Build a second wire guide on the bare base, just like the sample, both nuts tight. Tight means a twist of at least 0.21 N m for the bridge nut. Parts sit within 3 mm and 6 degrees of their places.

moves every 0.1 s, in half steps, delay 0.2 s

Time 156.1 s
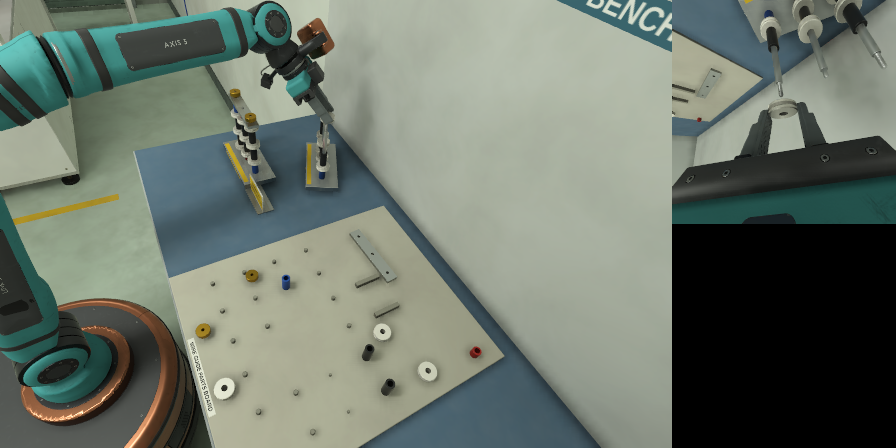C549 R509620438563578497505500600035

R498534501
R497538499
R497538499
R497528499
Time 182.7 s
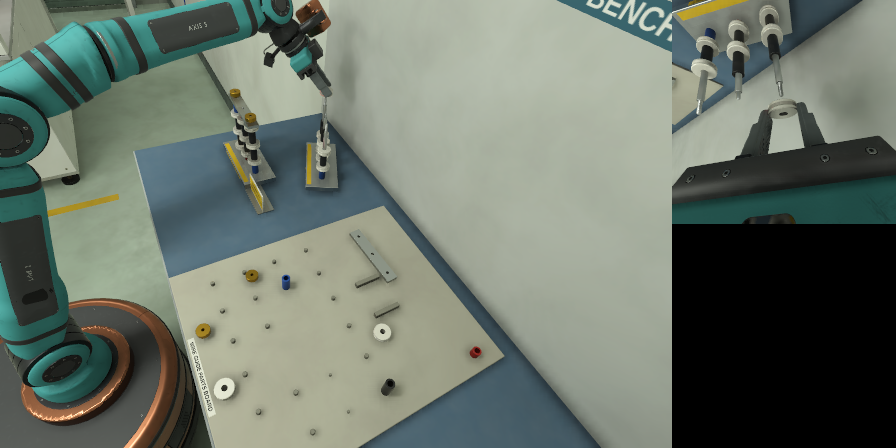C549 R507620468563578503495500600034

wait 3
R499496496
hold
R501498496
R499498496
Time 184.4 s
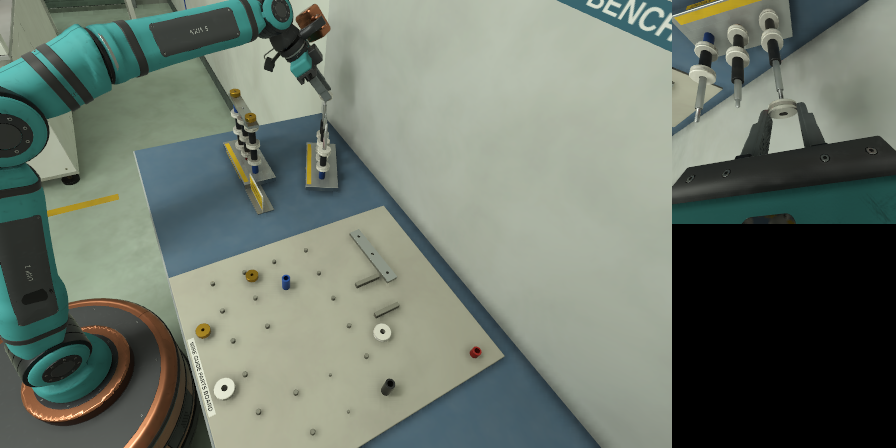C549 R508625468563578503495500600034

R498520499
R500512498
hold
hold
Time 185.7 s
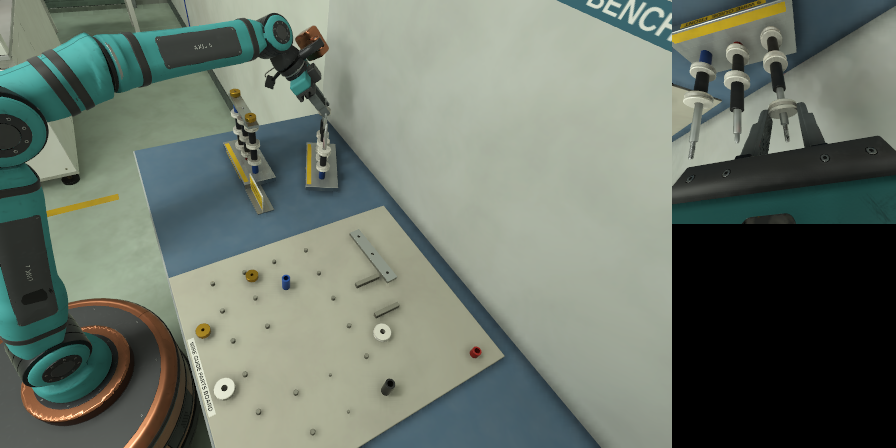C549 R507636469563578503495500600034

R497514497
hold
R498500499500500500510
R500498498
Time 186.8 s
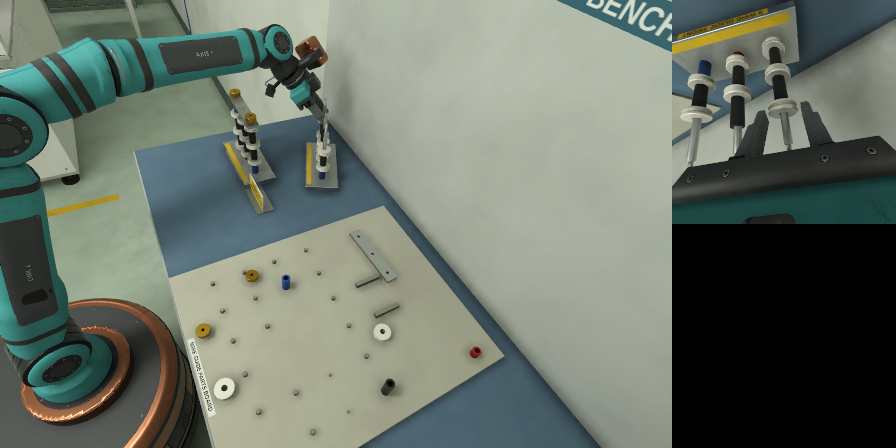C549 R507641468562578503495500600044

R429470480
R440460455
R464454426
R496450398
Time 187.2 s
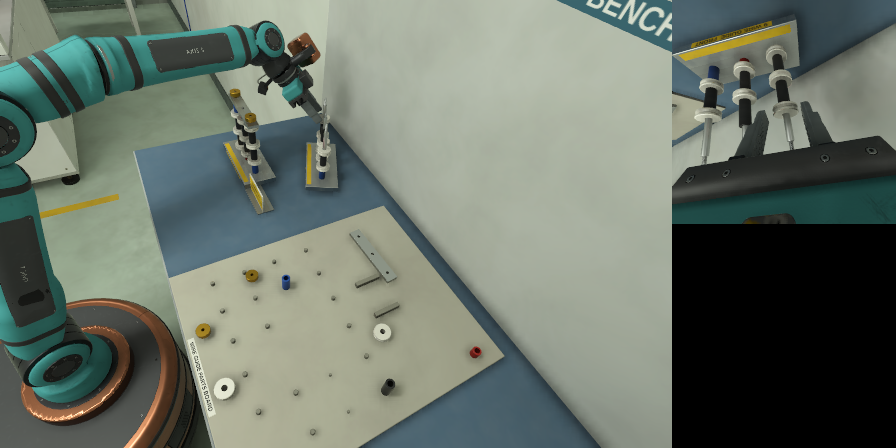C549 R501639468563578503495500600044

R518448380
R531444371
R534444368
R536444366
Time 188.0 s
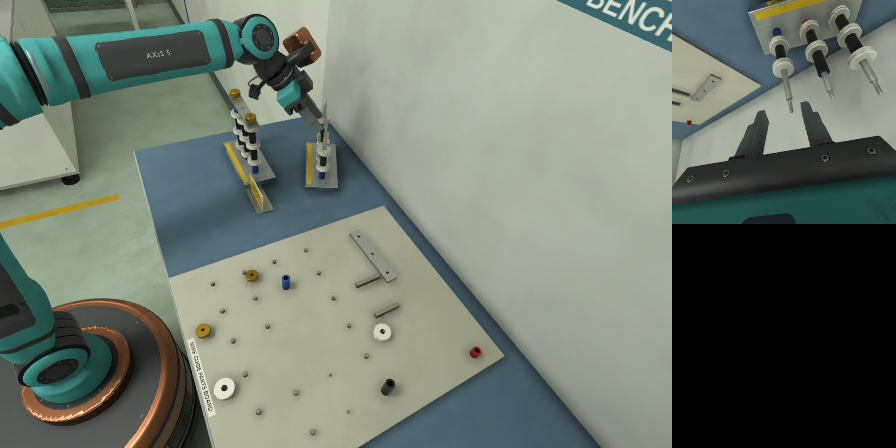C549 R504623433562578504495499600044

R539480359
R538492357
R537502358
R537512360
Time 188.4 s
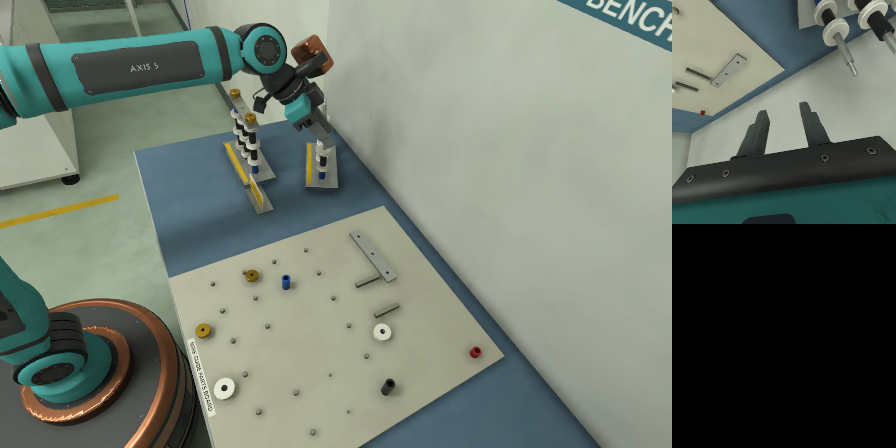C549 R511618408563578504495499600041

R538520360498502500497
R538532362
R538538362
R536540364
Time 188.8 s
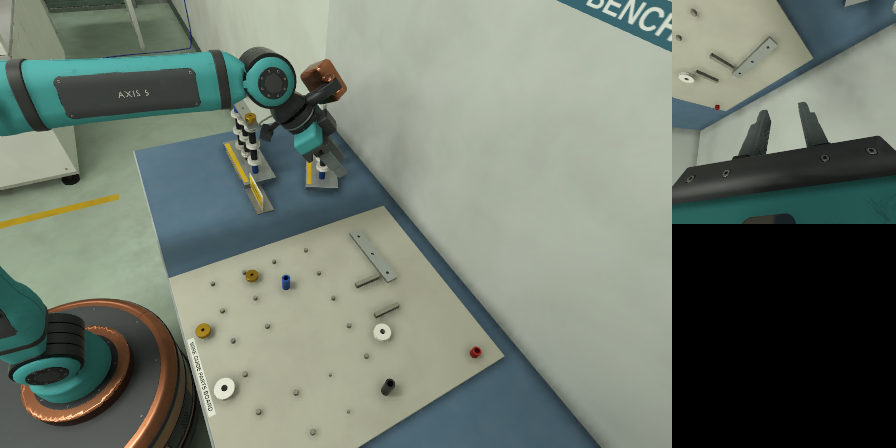C549 R517620389563578504495499600038

R535542364500500498497
R535542364
R535542364
R536542364
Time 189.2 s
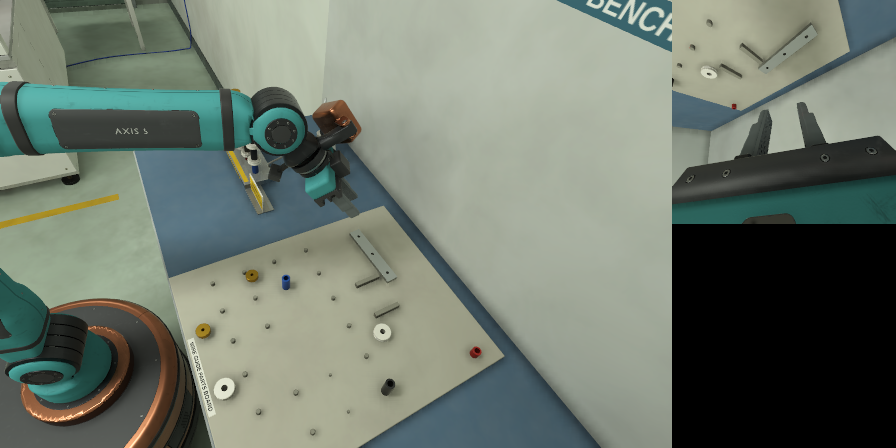C549 R523626367562578503495500600035

R536542364498502500497
R537542364
R534540365
R534540365
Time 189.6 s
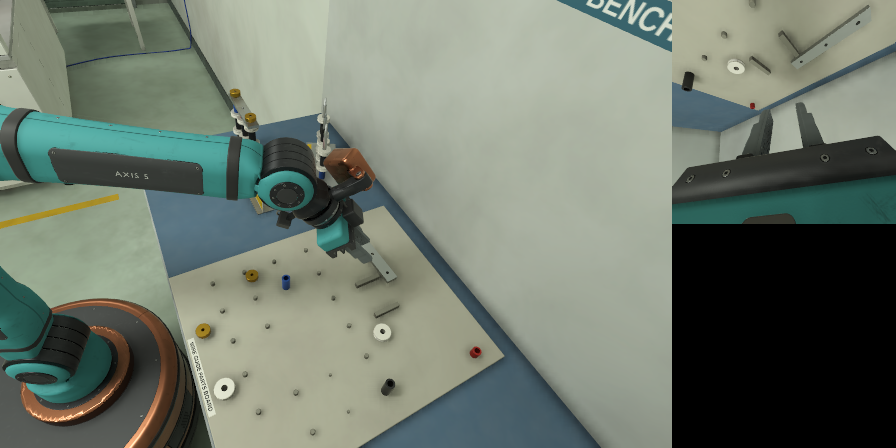C549 R529633346563578504495499600032

R536542366500500500497
R536544368
R535546370
R531550380
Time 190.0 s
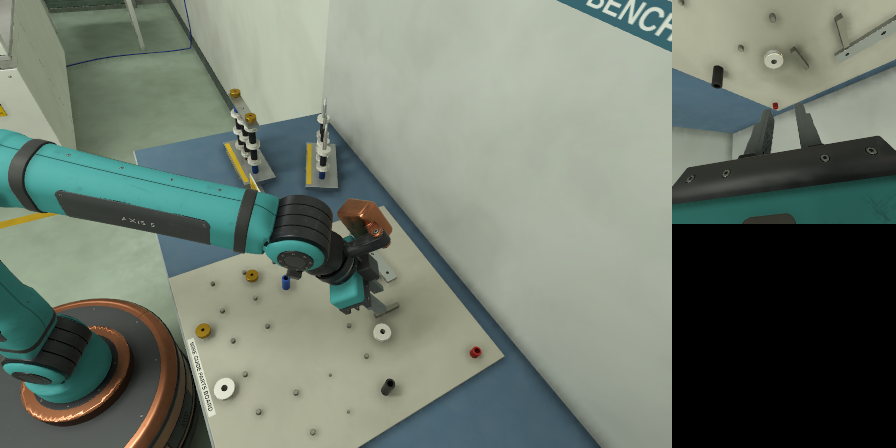C549 R535641324562578503495500600029

R527550395
R518544420
R512534446
R505520470
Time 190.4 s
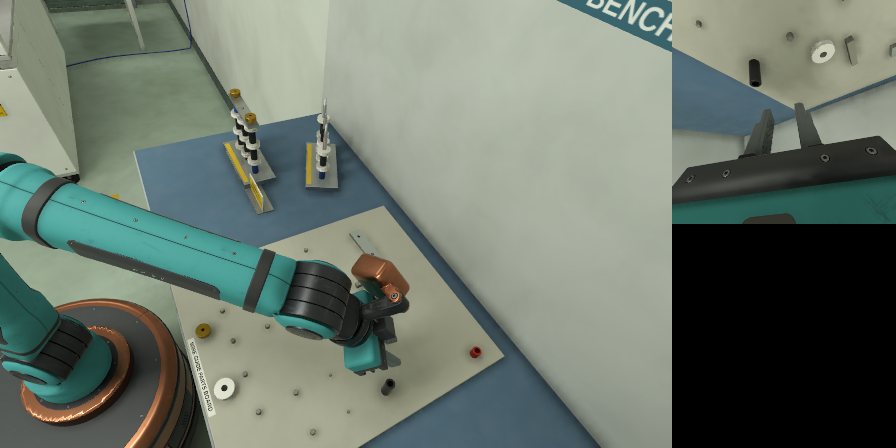C549 R541649305562578504495499600029

hold
hold
R498498499
hold
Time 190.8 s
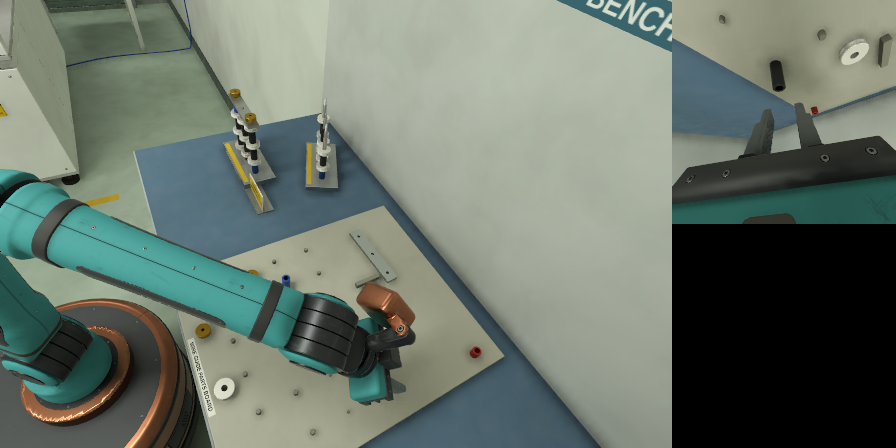C549 R543653298562578503495500600029

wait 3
R497496503
hold
hold
R496496501
hold
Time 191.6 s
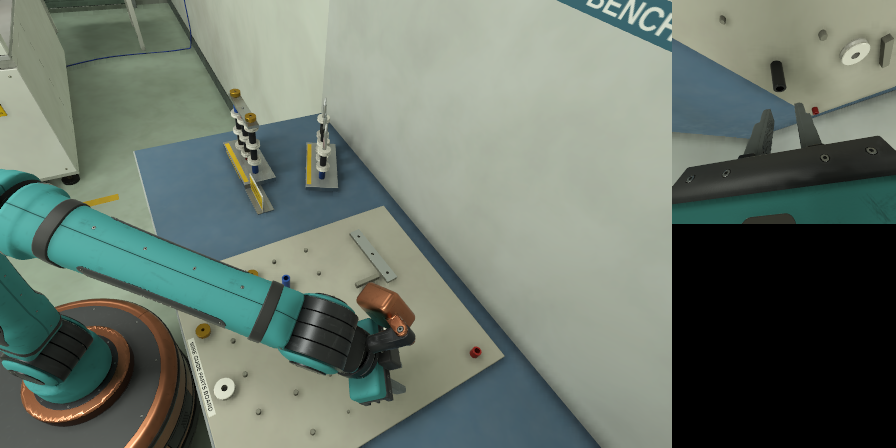C549 R543654298562578503495500600029

hold
R496508499
R496520499
R496540501
R496552501
R496552501
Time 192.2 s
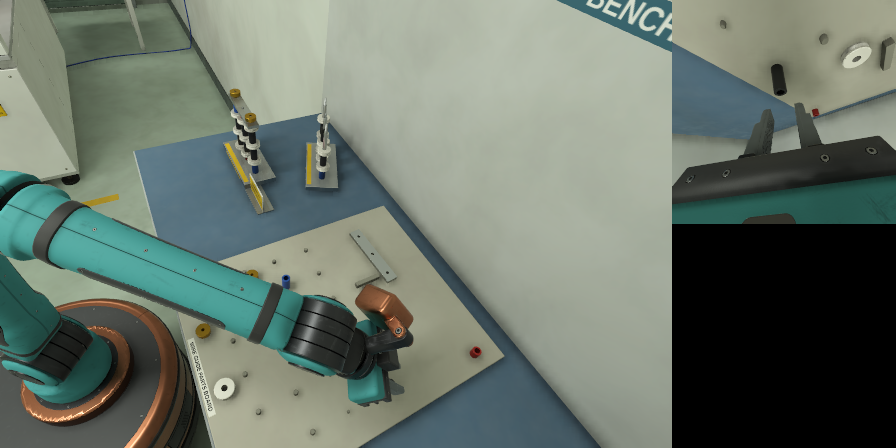C549 R543656298562578503495500600029

R498544500
R498528500
R498518500
hold
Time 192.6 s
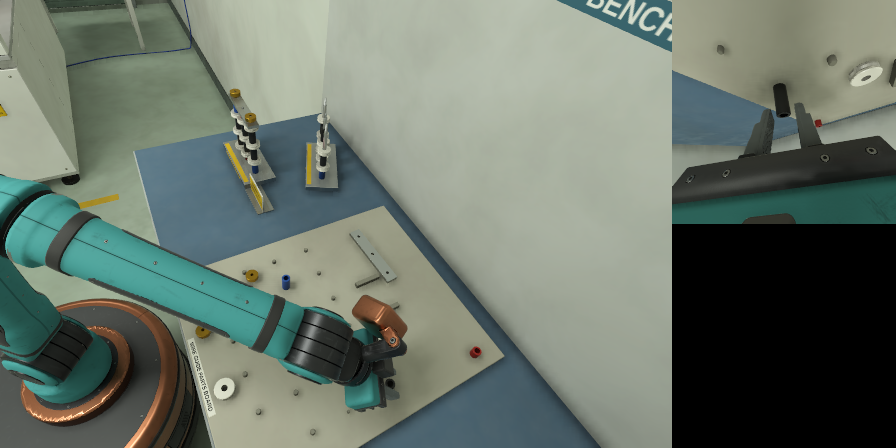C549 R543664298562578503495500600029

hold
hold
R498496499500500498471
hold
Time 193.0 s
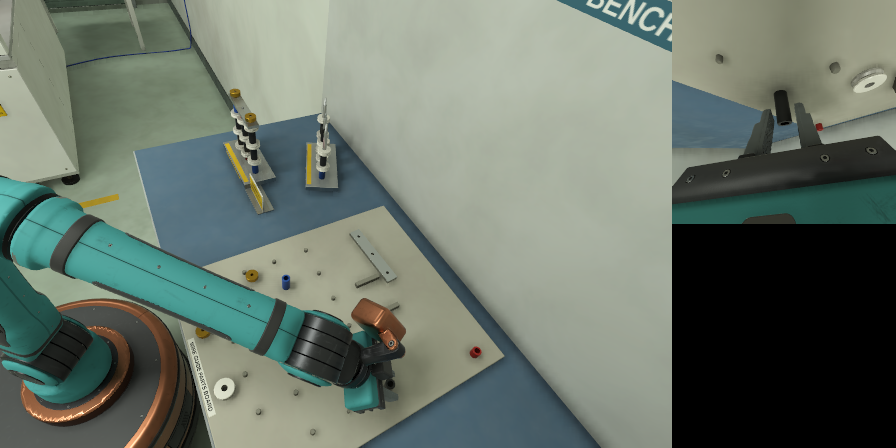C549 R543666298562578503495500600029

hold
R498496500500500500500
hold
hold
hold
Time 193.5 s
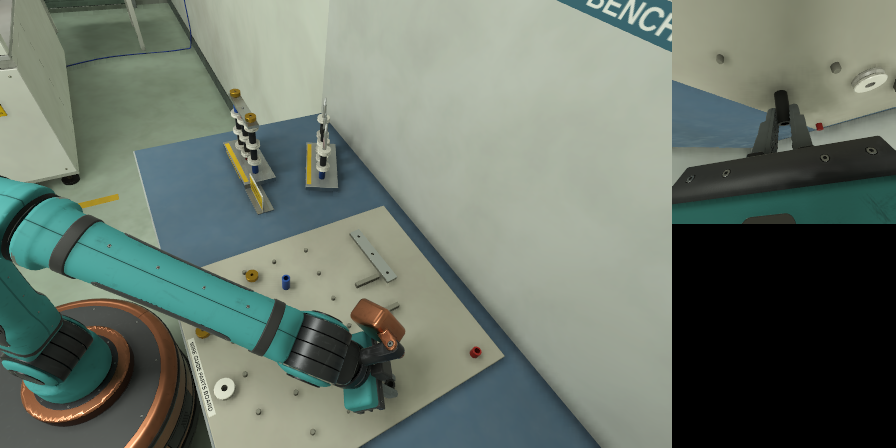C549 R543666298563578503495500600016

R496484501
R497468503
R493444520
R486430543
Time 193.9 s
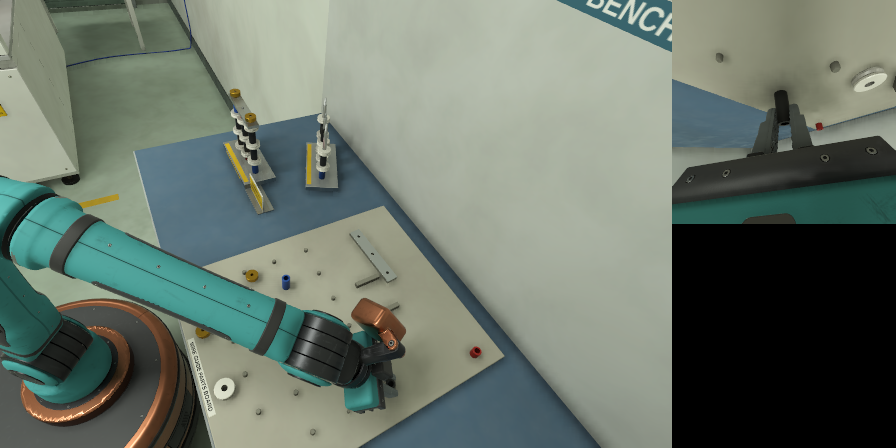C549 R543665298563578503495500600016

R478428579
R471434608500502500500
R466444630
R464450639
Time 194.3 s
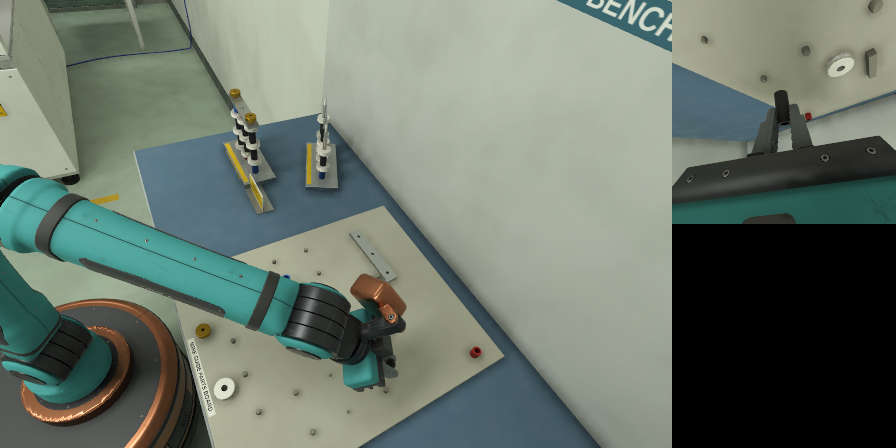C549 R541655306563578503495500600016

R464450639
R464450640
R462450640502502499500
R462450640
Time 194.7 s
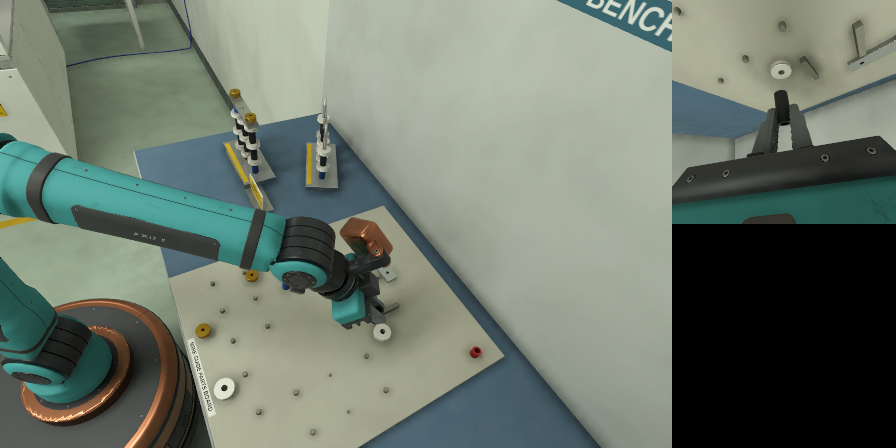C549 R536647327563578502496500600016

R463450642
R463450640
R463450640500500500500
R463450640
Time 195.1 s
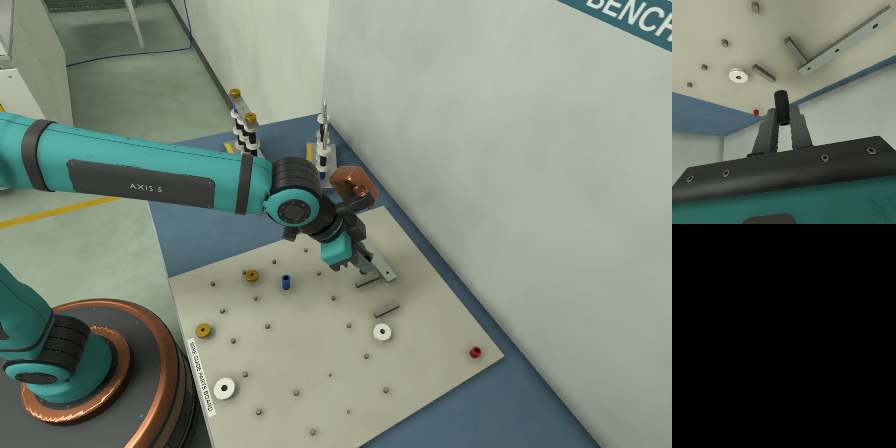C549 R530640350563578502498500600016

R464450641500502500500
R464450641
R463452641
R464450642
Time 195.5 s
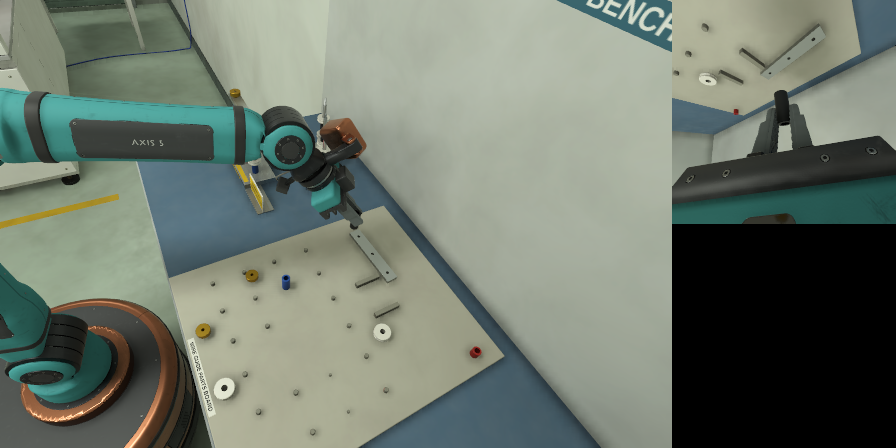C549 R524632375563578501499501600016

R462450642502500499500
R464450642
R464452640502502499500
R463452640
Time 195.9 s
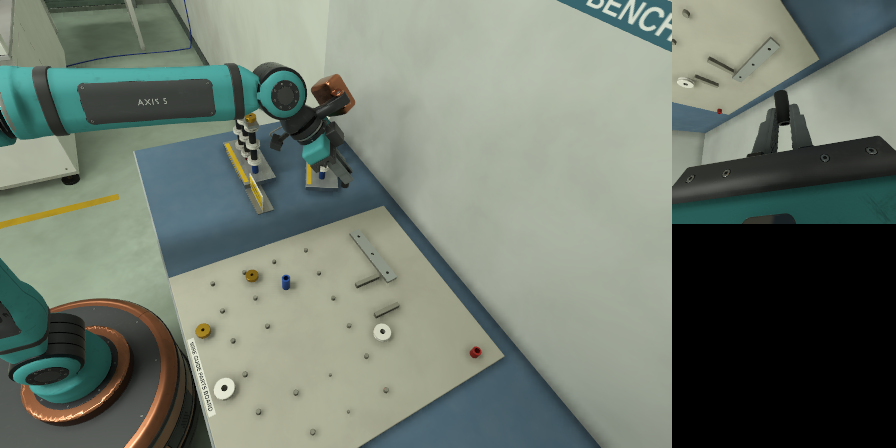C549 R519624397563578500499500600016

R464452640
R464454640
R465464636500500500500
R467476622
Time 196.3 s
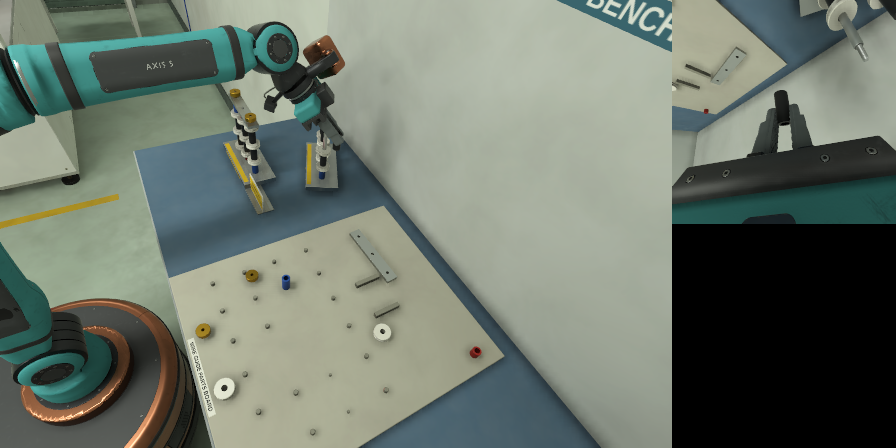C549 R514618417563578500500500600016

R474494595
R482506564
R490510535
R495506516
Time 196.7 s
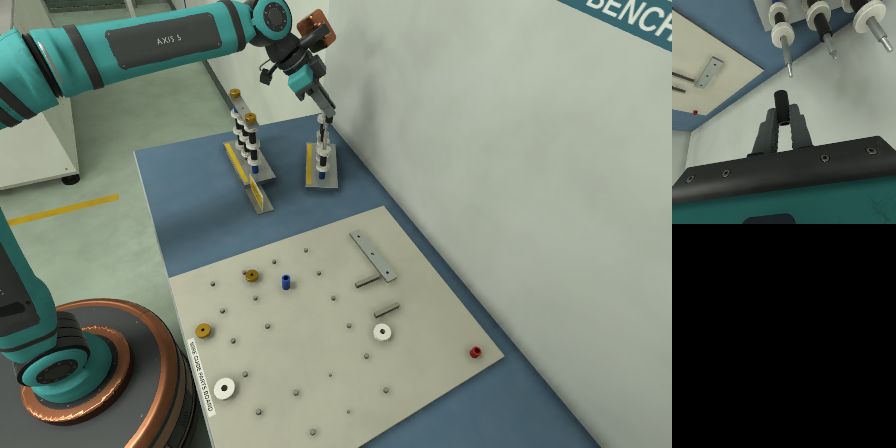C549 R509615435563578499500501600016

hold
hold
hold
hold
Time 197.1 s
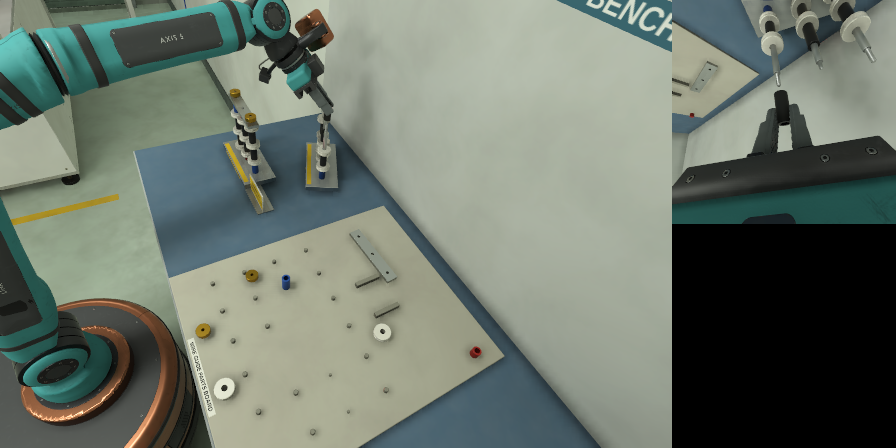C549 R509616439563578500500500600016

hold
hold
R499498496
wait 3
R499496498500502500500
hold
hold
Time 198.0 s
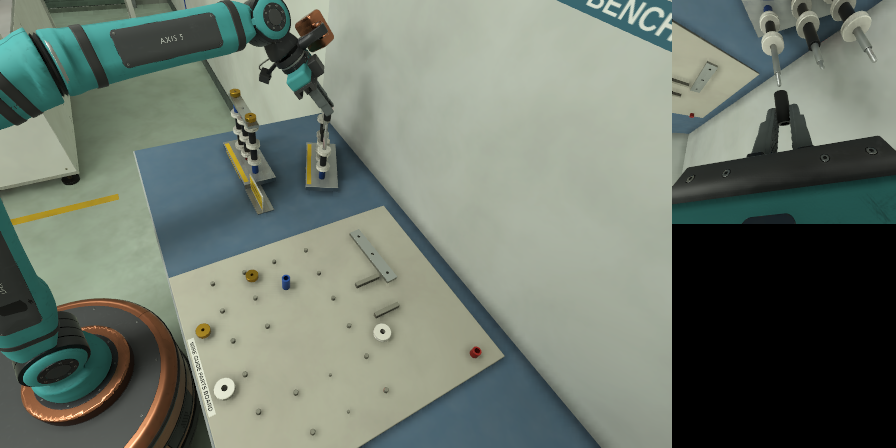C549 R509616438563578500500500600016

R498506499
R498514499
R497526499
R497534499
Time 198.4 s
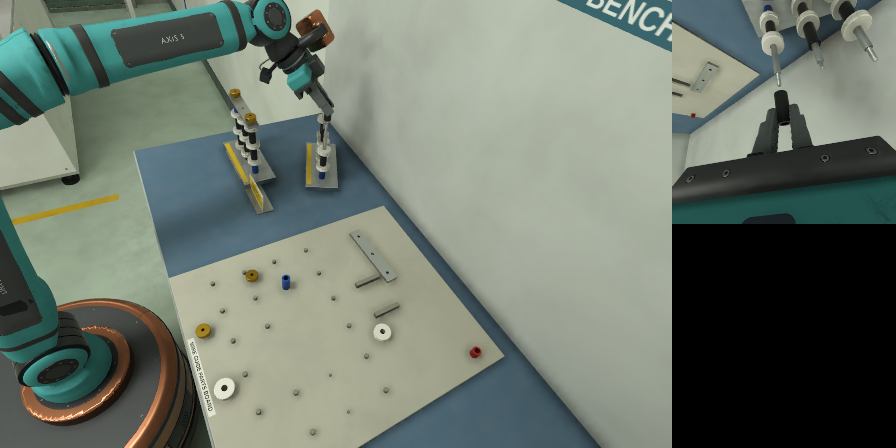C549 R509617438563578499501500600016

R497538499
R497536499
R497530499
R497522499
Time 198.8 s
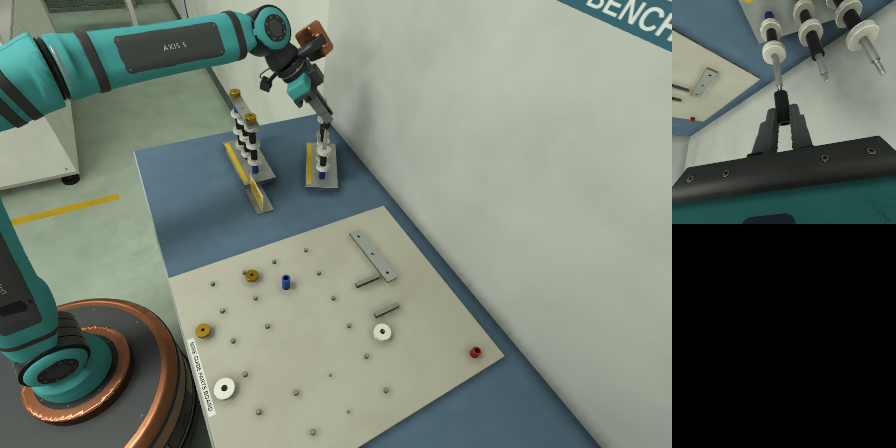C549 R509622438563578499501500600016

R499512498
hold
hold
hold
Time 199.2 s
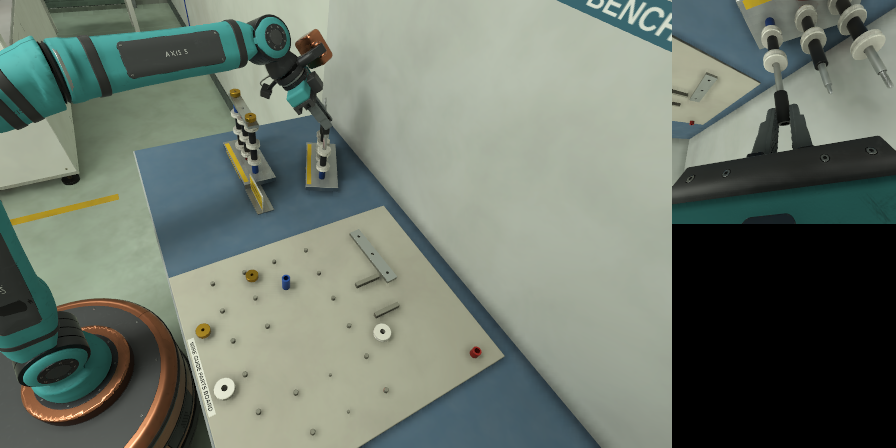C549 R509626438563578499501500600016

hold
R497508499
R497520499
R497540499
R497554499
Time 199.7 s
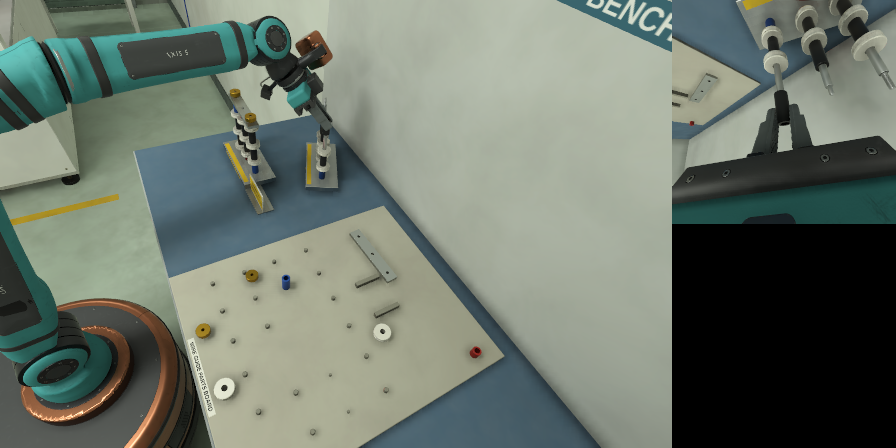C549 R509627438563578499501500600016

R497554499
R497544499
R497526499
R497516499
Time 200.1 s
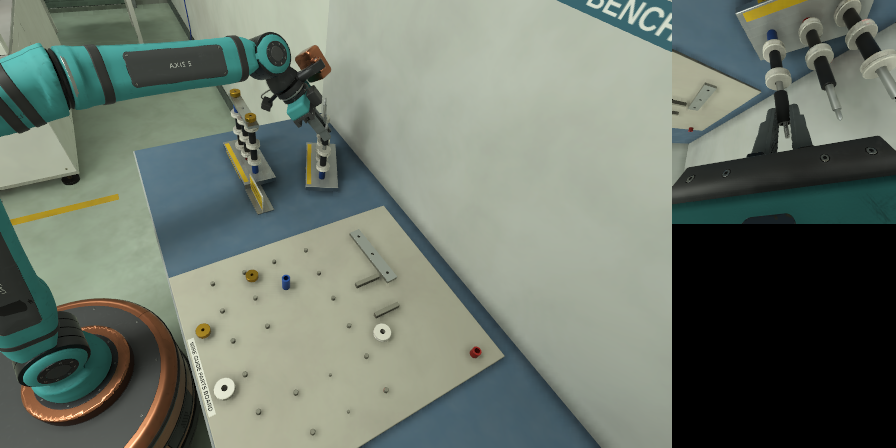C549 R509635438563578499501500600016

hold
R500502500500500500510
R500498500500500500509
hold
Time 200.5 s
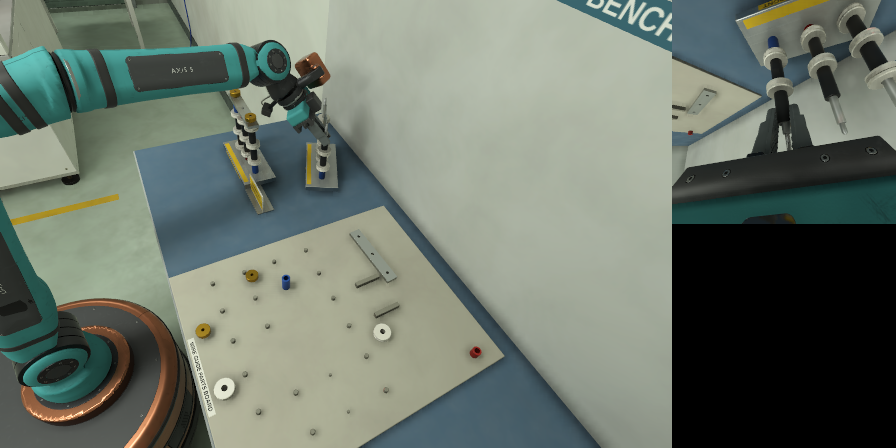C549 R509638438563578499501500600017

hold
hold
R497498499
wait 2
R497484499
R497468499
R497438499
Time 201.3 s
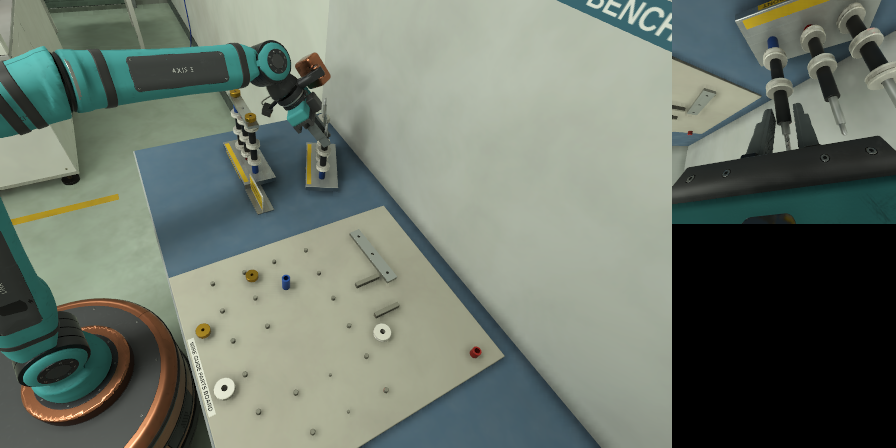C549 R509638439563578499501500600025

R499414496
R495406483
R489412466500500500503
R482444434
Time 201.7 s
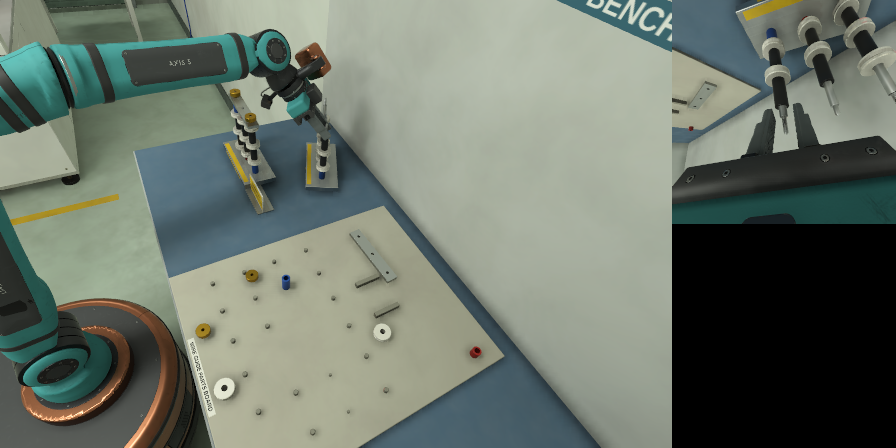C549 R509631439563578499501500600025

R473480406500498500500
R468510382
R464524369500498500503
R461530363
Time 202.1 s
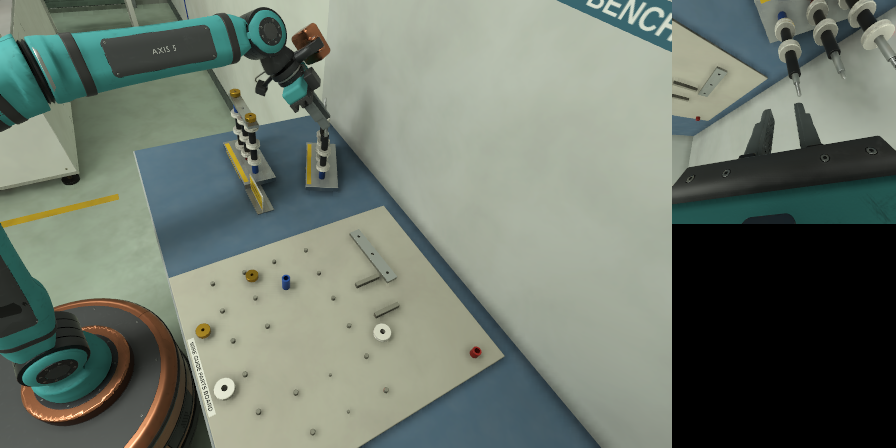C549 R507621430563578500500500600028

R462532363
R460534362500498500500
R460534364500498500503
R459534362
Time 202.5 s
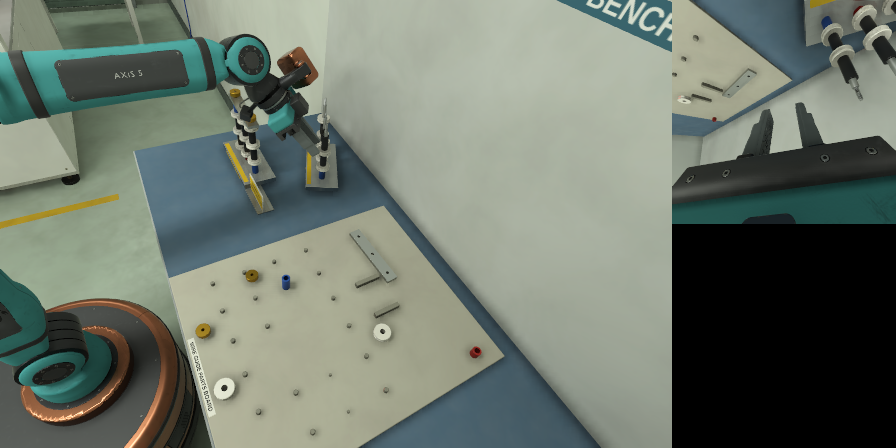C549 R500626407563578500499500600031

R460534364
R461534364
R461532363500500500503
R461532363
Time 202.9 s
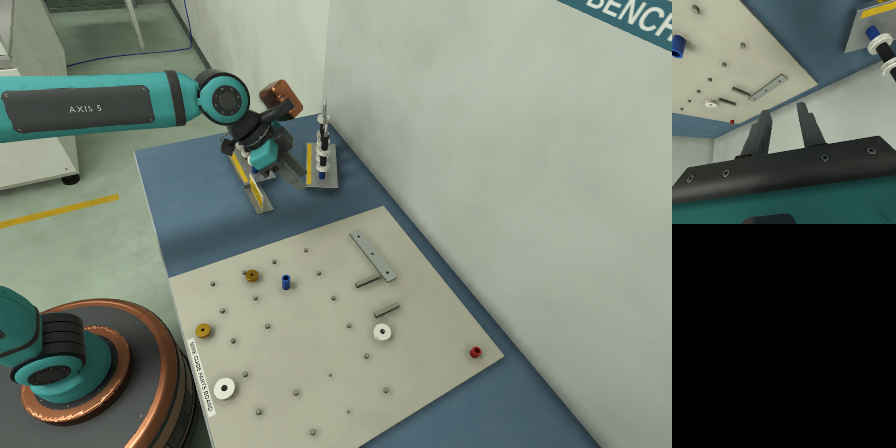C549 R495631388563578501498500600034

R461532363
R460534364498498501500
R460534362498498501504
R460532362
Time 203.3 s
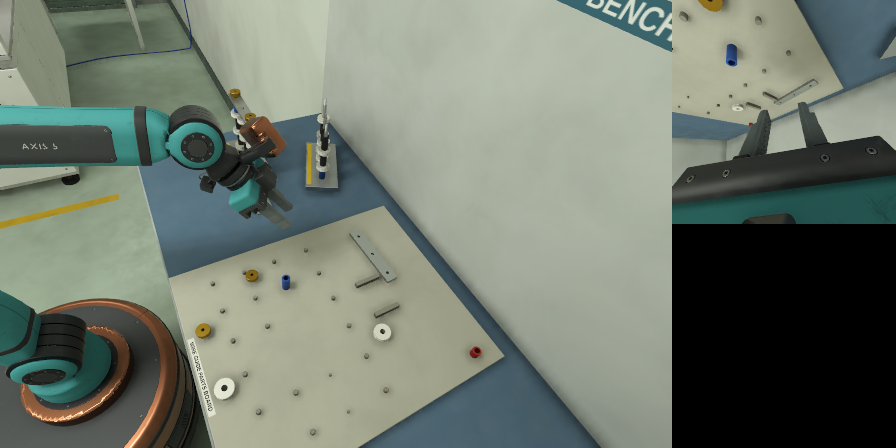C549 R489636366563578502498499600037

R461534363
R460534364
R462534363500500498503
R461532361
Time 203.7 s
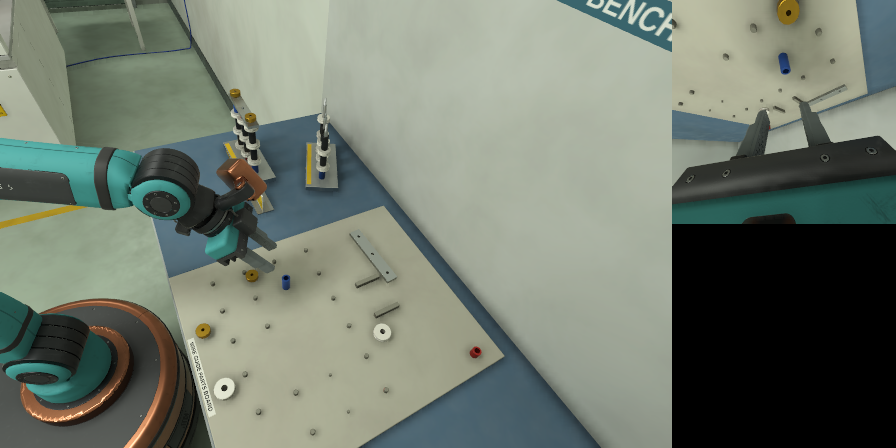C549 R483642344563578503496499600041

R462534363498500500500
R462536365498500500500
R463540369
R465544379
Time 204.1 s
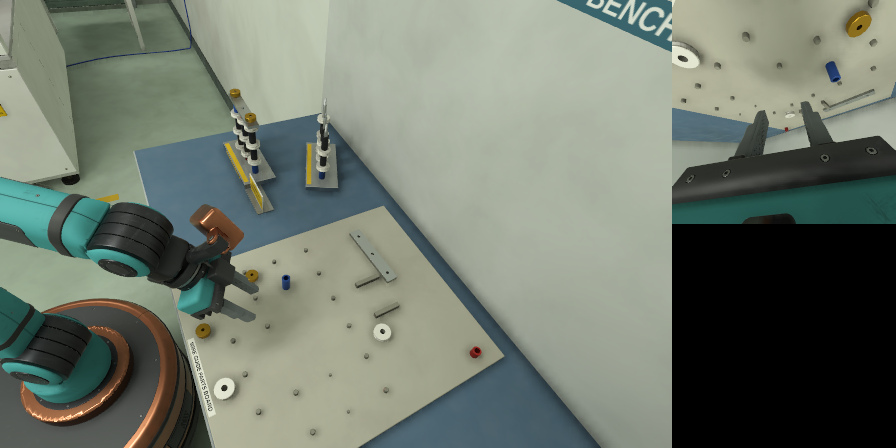C549 R477648323563577503496499600044

R470546392498500500503
R476542417
R484532442
R490520467
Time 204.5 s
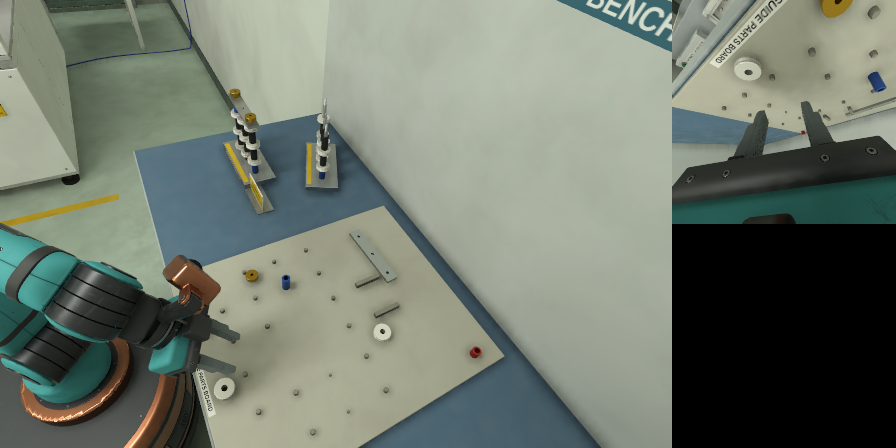C549 R472655303563577503495500600047

R494510485
hold
hold
hold
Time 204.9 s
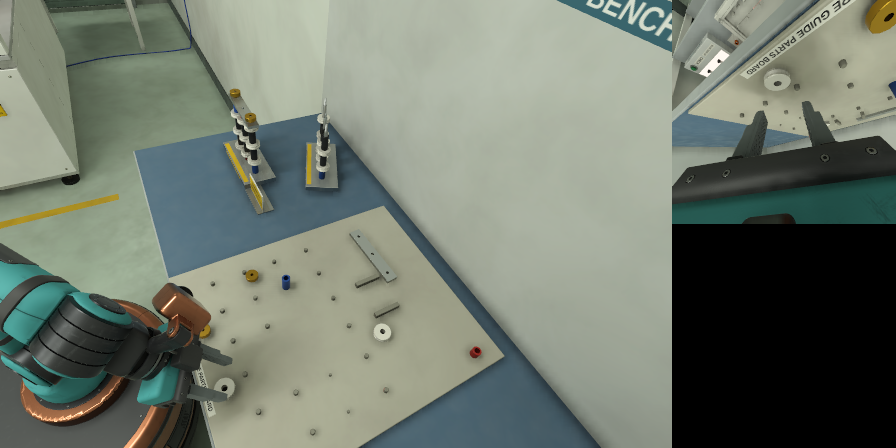C549 R470659296563578503495500600047

R498508499
R498518499
R496536499
R495546497
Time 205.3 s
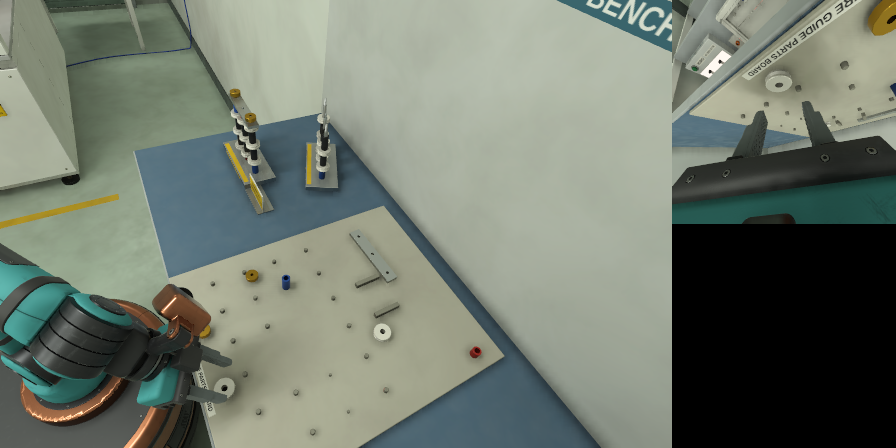C549 R470660296563578503496500600047

R496548499
R498538499
R498524499
R498516499
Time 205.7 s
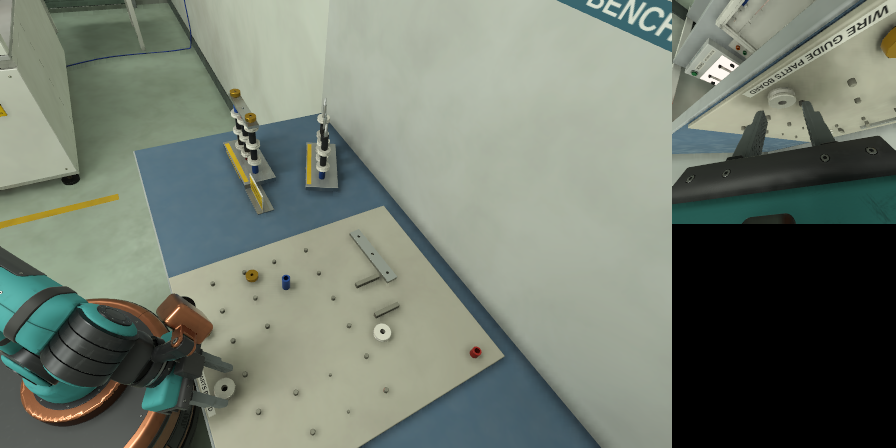C549 R470667296563578503496500600047

hold
hold
hold
R498498500500500500460
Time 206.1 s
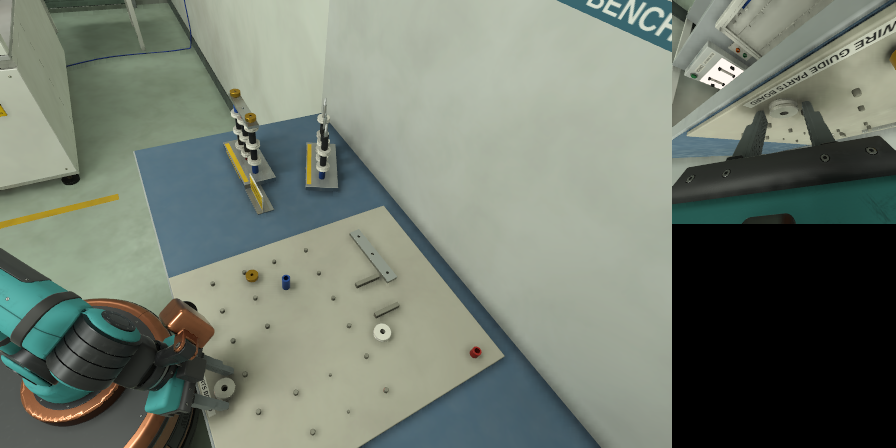C549 R470670296563578503496500600047

R498498500500500500460
R498498500500500500460
hold
R498496499500500500460
R498496499500500500490
R498496499500500500490
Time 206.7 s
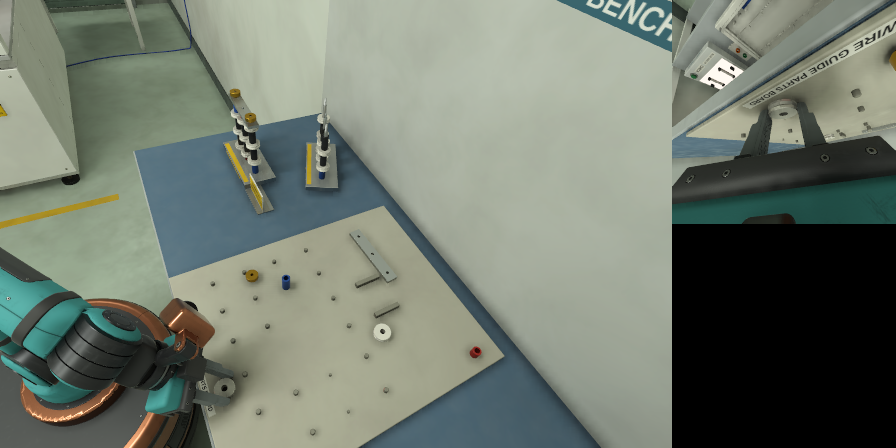C549 R470670296563578503496500600035

R498498499500500500490
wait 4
R498486499
R499470502
R502448516
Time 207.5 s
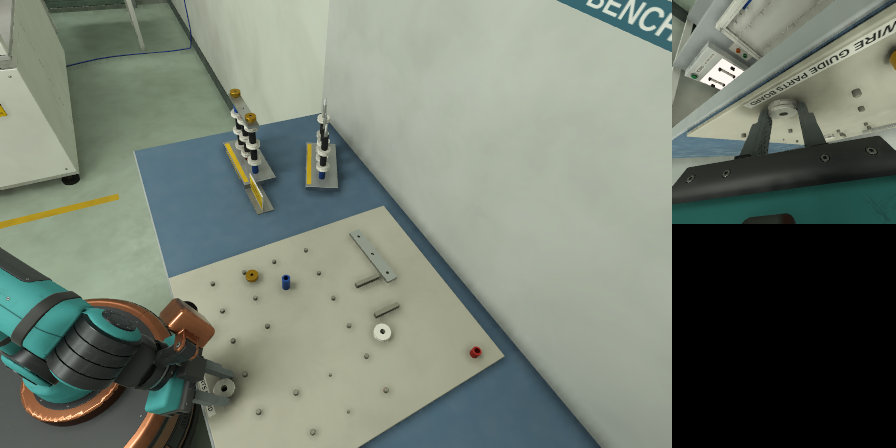C549 R470670296562578502496500600035

R508432539
R516430572
R524436601
R528446623
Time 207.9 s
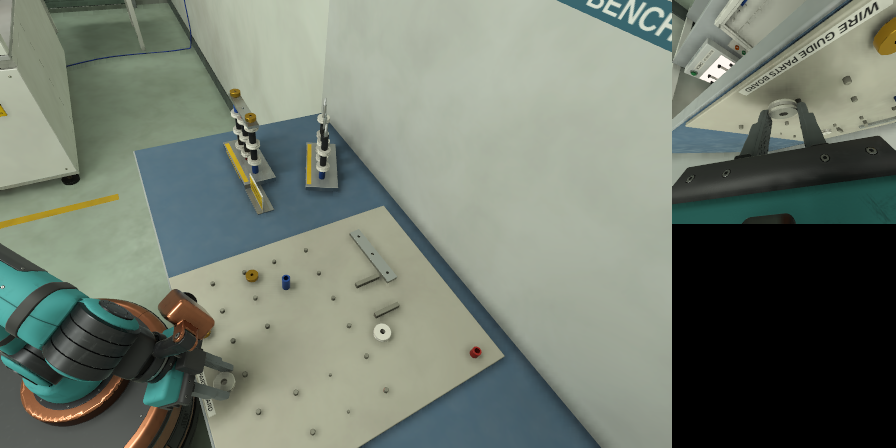C549 R470664298562578502496500600035

R531450633
R530452637
R531452637
R531452639
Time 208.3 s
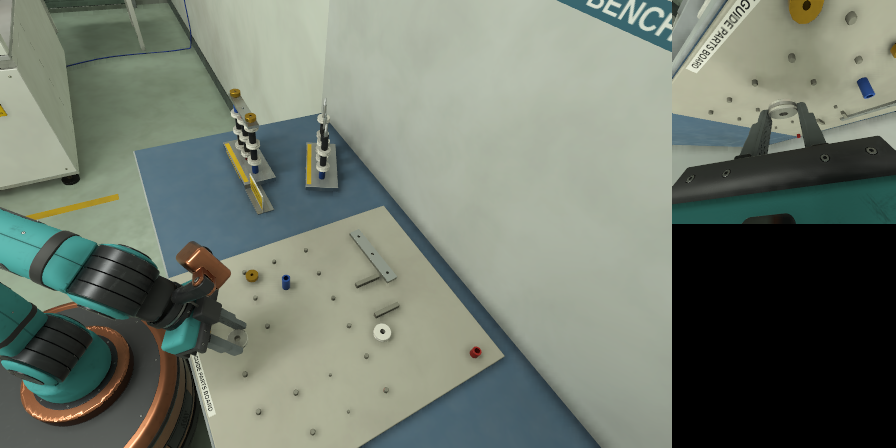C549 R475655315562578502496501600035

R531452639
R531452639
R531454639
R530454637
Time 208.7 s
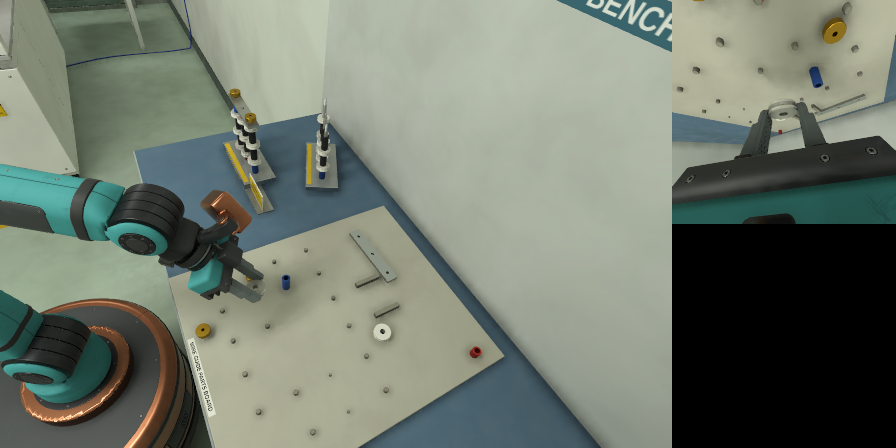C549 R480646340562578502496501600035

R530452637
R532452636
R533454638
R532454638502498499500
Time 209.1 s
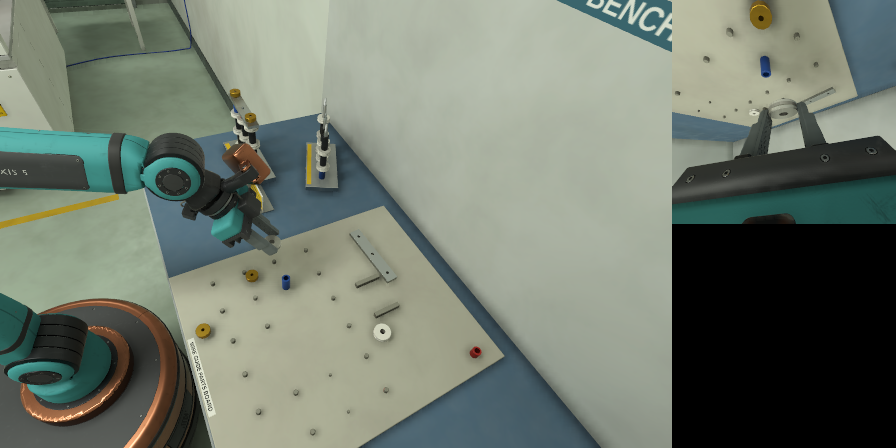C549 R485640359562578502496501600035

R532454638
R532454636
R531454637
R531452639
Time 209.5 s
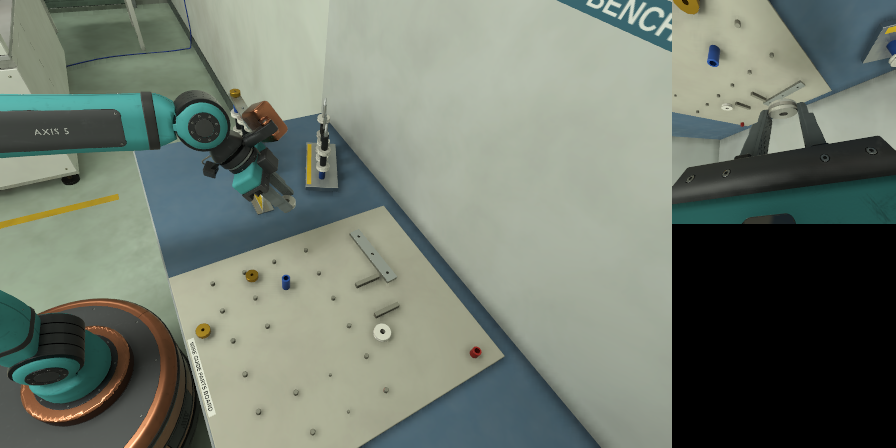C549 R491632383563578502496501600035

R531454639
R531458639
R531462639
R531470637
